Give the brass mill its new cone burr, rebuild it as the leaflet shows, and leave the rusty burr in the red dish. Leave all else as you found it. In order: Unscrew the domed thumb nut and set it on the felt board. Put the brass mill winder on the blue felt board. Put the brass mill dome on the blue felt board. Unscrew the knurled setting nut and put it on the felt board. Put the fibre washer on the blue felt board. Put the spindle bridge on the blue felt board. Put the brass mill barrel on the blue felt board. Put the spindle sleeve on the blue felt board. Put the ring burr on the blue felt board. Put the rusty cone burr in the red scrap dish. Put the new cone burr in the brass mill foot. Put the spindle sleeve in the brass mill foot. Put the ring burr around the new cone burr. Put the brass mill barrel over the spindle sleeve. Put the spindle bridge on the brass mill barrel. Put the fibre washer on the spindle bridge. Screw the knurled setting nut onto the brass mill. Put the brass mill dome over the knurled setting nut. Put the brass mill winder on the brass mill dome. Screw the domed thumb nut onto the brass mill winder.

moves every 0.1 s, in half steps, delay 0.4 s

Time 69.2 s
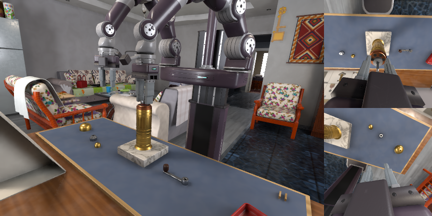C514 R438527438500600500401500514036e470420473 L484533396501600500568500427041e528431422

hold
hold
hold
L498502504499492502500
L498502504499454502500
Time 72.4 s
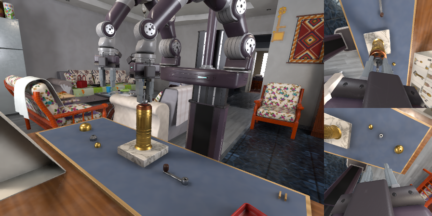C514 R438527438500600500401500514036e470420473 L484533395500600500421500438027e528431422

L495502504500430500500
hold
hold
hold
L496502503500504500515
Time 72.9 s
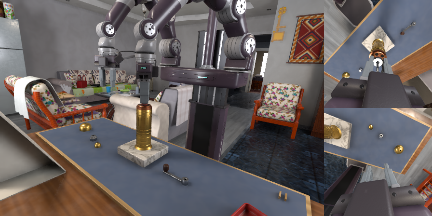C514 R438527438500600500401500514036e470420473 L484533396500600500518500402027e528431422

L496502503500514500514
L498502504500550500500
L498500504500590500500
L501500503502610501500
L501500503502614501500
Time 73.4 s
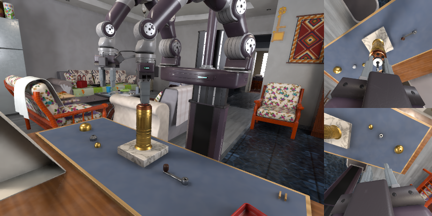C514 R438527438500600500401500514036e470420473 L484533396501600500519500402042e527431422

L499502502500614500500
L498502504500614500500
L498502504500614500500
L498502504500614500500
L499502502500616500500
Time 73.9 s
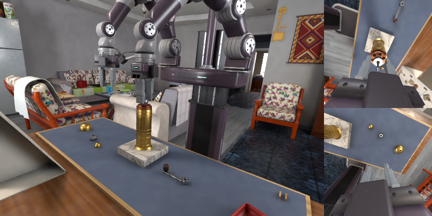C514 R438527438500600500401500514036e470419473 L484533396500600500442500419041e528431422

L499502502500614500500
L499502502500612500500
L498502504500612500500
L498500504500614500500
L498500504500614500500
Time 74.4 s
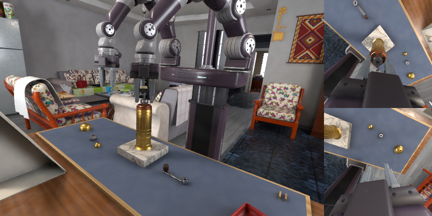C514 R438527438500600500401500514036e470420473 L484533396500600500400500508041e528431422

L499500502500612500500
L499502502500614500500
L499502502498614499500
L500500504498614499500
L498500504500614500500
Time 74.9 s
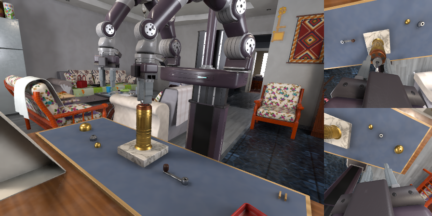C514 R438527438500600500401500514036e470420473 L484533396500600500455500589041e528430422

L498502504500612500500
L499502502500614500500
L499502502500614500500
L499500502500612500500
L498500504500612500500
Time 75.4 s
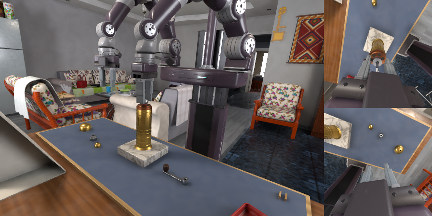C514 R438527438500600500401500514036e470420473 L484533396500600500561500579041e528431422

L498500504499614502500
L498502504499614502500
L499502502500614500500
L499502502500606500500
L499502502500568500500
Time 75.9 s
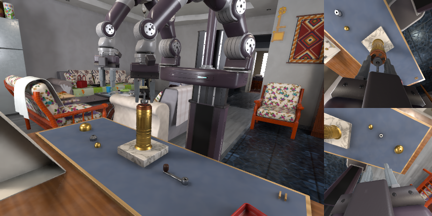C514 R438527438500600500401500514036e470420473 L484533396500600501600500500041e528431422

L498502504500528500500
L498500504
L498500504500500500477
hold
hold
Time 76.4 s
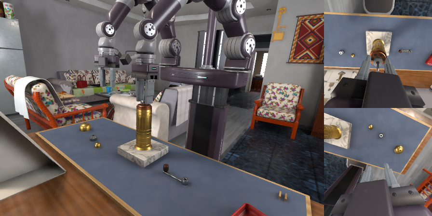C514 R438527438500600500401500514036e470420473 L484533396500600501568500427041e528431422

hold
L498502504500492500500
L498502504500454500490
L498500504500412500500
L498500504500390500500
L498500504500384500500
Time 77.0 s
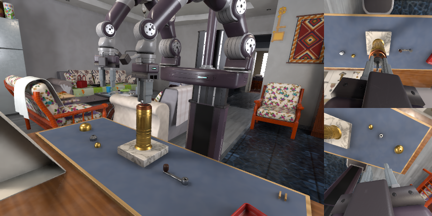C514 R438527438500600500401500514036e470420473 L484533396500600501568500427025e528431422

L498500504498384499500
L498502504500386500500
L498502504500386500500
L498502504500386500500
L498502504500386500500
